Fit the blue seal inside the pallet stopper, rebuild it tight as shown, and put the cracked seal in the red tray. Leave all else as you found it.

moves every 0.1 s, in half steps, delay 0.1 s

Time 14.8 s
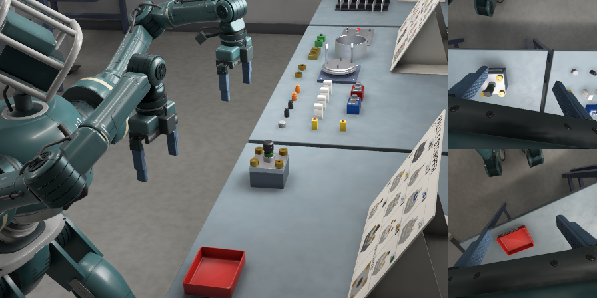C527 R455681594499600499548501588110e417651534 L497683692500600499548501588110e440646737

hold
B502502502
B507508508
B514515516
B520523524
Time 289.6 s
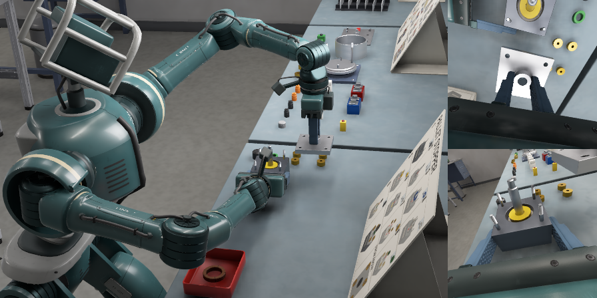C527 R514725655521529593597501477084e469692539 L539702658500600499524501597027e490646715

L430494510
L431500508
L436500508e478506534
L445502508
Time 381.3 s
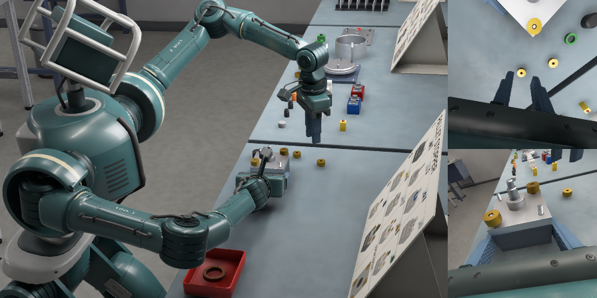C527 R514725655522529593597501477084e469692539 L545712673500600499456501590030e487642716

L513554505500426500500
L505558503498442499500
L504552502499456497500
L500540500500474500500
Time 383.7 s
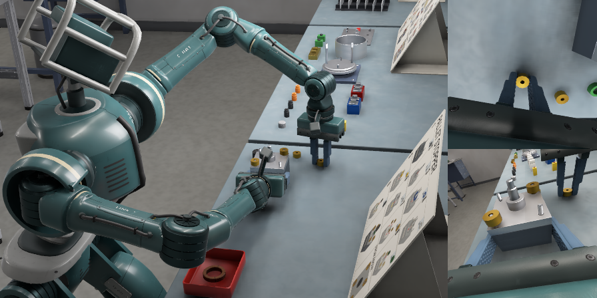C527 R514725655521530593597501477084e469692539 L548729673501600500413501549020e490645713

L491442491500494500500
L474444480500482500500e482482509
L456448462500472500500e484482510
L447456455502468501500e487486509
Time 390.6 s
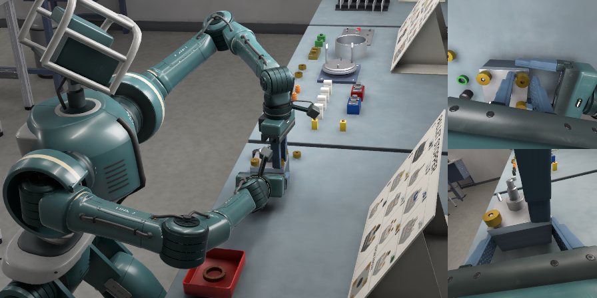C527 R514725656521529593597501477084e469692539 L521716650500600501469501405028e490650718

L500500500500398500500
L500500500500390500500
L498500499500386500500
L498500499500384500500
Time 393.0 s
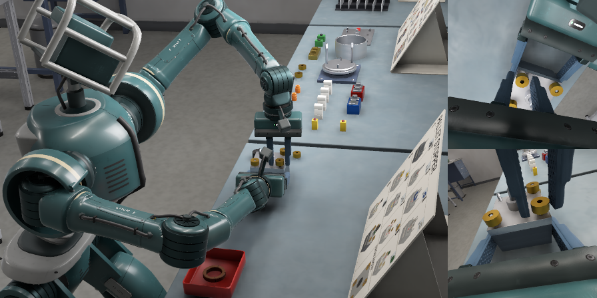C527 R514725655521530593597502477084e469692539 L520716650501600501400501503028e485639714

L498500499500490500472
L500500500
hold
hold
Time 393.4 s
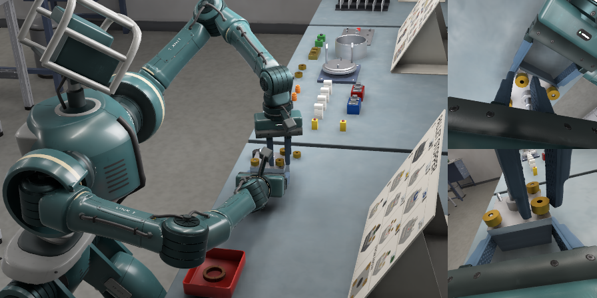C527 R514725655521530593597502477084e469692539 L520716650501600501400501498028e485639713

hold
hold
L498500499500504500500
L500502500500524500500
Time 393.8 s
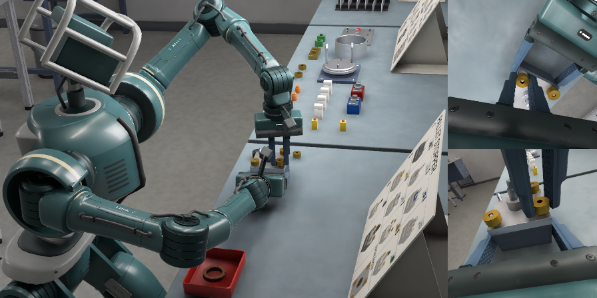C527 R514725655521530593597501477084e469692539 L520716650501600501400501499020e485639713

L500502500500550500500
L500502500500580500500
L498500499500602500500
L498500499499614502500e510528516
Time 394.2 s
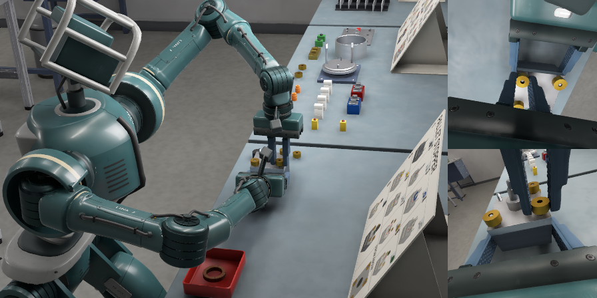C527 R514725655521530593597502477084e469691539 L520716651501600500415501553020e487642715

L498500499499614502500
L499500502499614502500
L500500500500614500500
L500502500500614500500e509524509
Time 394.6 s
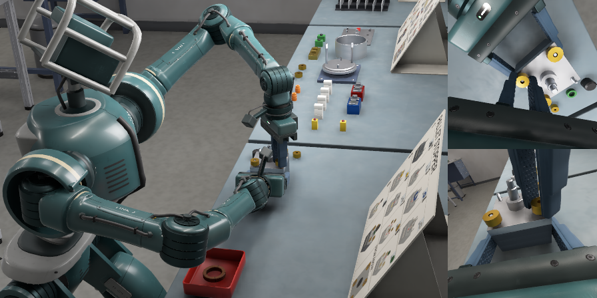C527 R514725655521529593597501477084e469692539 L520716651501600499487501599020e488646717

L500502500500614500500
L499502502500616500500
L499502502500614500500
L497502501502614501500
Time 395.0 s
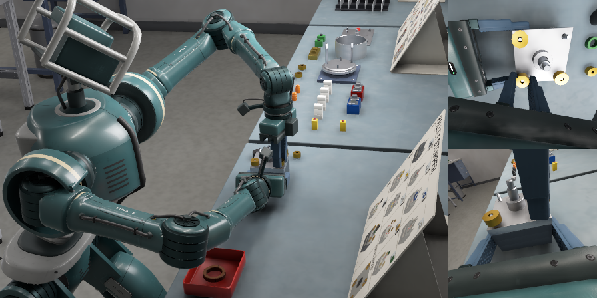C527 R514725655521529593597501477084e469692539 L521716652500600499567501574020e490650719

L497502501502614501500
L497502501500614500500e502502501
L497502501500614500500e497490496
L497502501502616501500
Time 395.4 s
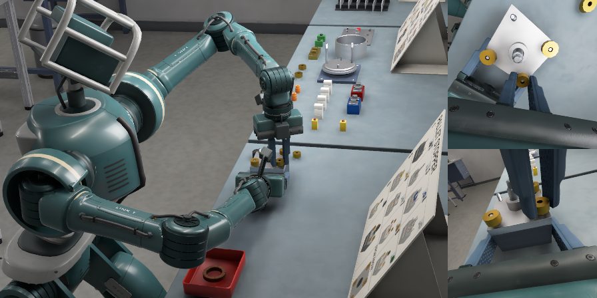C527 R514725656521529593597501477084e469692539 L521716651499600499600501497020e490651719

L498502499502616501500
L500502500500614500500e498498499
L500502500500614500500
L499502502500614500500
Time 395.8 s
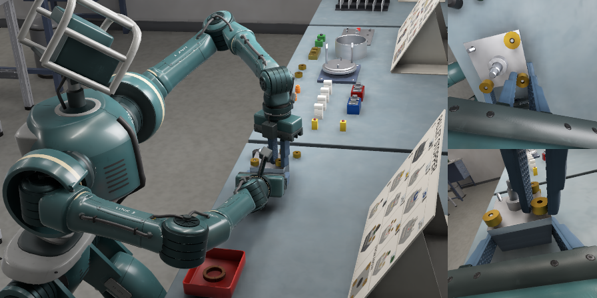C527 R514725656521529593597502477084e469692539 L521716651499600501562501421020e490651719

L499502502500614500500e500496500
L500502500500616500500
L500502500500612500500e501500498
L500500500500590500500e497494496
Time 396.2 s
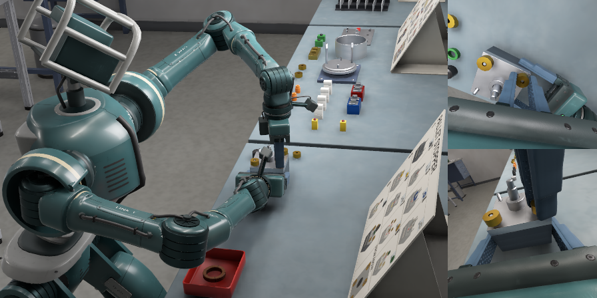C527 R514725656521529593597501477084e469692539 L521716650500600501480501402020e490651719

L500500500500564500500
L500500500500534500500
L500500500500510500500
L500500500500502500500
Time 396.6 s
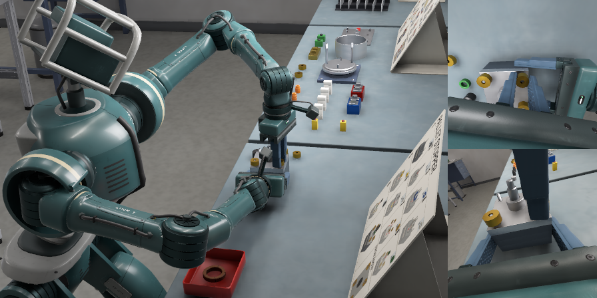C527 R514725656521529593597501477084e469692539 L521716650500600501452501412020e490650719

hold
hold
L500500500500500500514
L500500500500500500508
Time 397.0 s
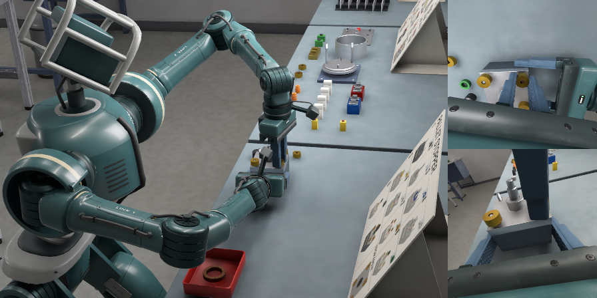C527 R514725656521529593597502477084e469692539 L521716650500600501451501413024e490650719

hold
hold
L501500498500496500500
L501500498500476500500
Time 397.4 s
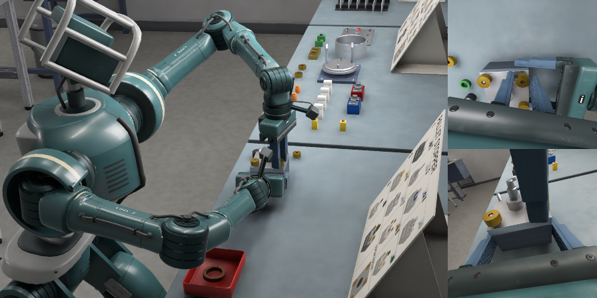C527 R514725656521529593597502477084e469692539 L521716650500600501452501412028e490650719

L500500500500450500500
L500500500500420500500
L498502499500398500500
L500500500500388500500
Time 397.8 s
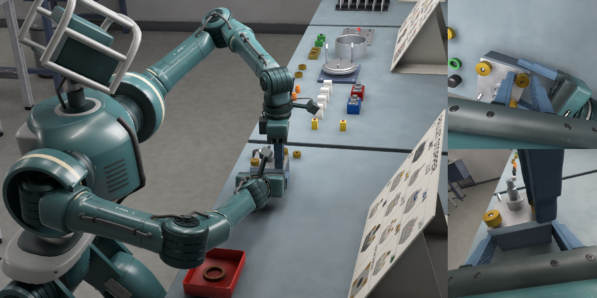C527 R514725656521530593597502477084e469692539 L521716650500600501507501400028e489647718

L500500500500386500500e495484493
L500500500500386500500
L500500500500386500500
L500498500500386500500
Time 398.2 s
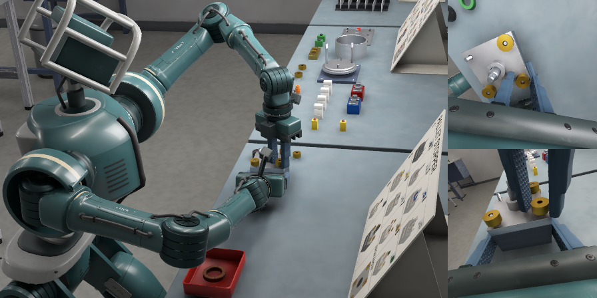C527 R514725656521530593597502477084e469692539 L522716651499600500581501442028e487643716

L500500500500386500500e494484490
L500500500500386500500e499498497
L500500500500386500500e501500498
L500500500500388500500e503502499
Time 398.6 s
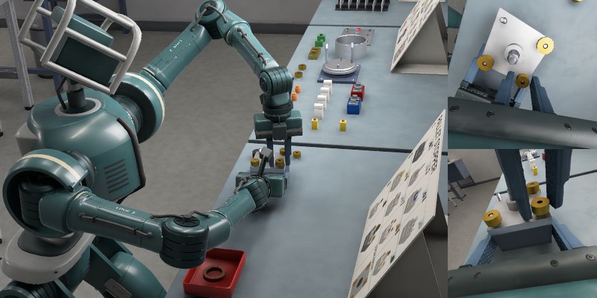C527 R514725655521530593597502477084e469692539 L521716652499600499597501524028e486641715

L500500500500386500500e501500498
L500500500499386502500e500502500
L500500500500386500500
L500500500500386500500e500500500
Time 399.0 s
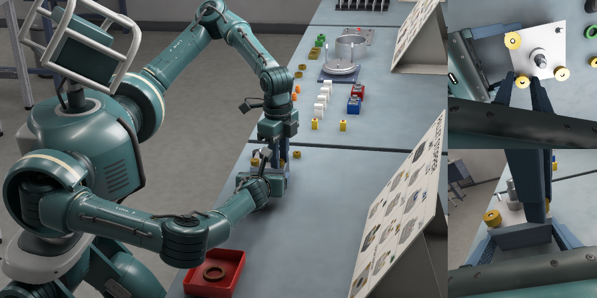C527 R514725655521530593597502477084e469692539 L520716652500600499543501590028e486640714

L498500499500386500500e502506505
L499502502500384500500e503506504
L500500500500388500500e500500500
L500500500500386500500e501502503
